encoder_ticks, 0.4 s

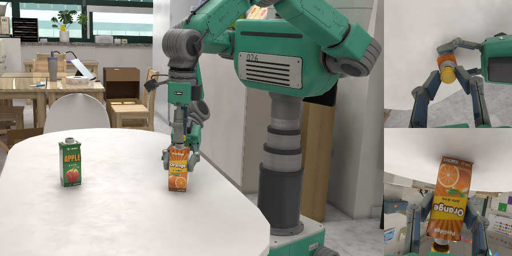R joints 101 -22 38 64 4 23 -39, 630 235 66, 65 63 -42, -70 71 0, 46. L joints 127 -14 -12 72 21 -57 127, 627 233 137, 0 0 -100, -71 -70 0, 27. Torso joints 205. Base. Camera 1261 1133 401, -58 -78 -22, -81 59 3
3200,1794,2476,2778,2094,2314,1600,46,3488,1886,1915,2862,2292,1395,3495,27,205,0,0,2048

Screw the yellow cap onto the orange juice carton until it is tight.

3198,1794,2474,2777,2094,2312,1600,41,3474,1886,1918,2857,2287,1402,3501,0,206,0,0,2048
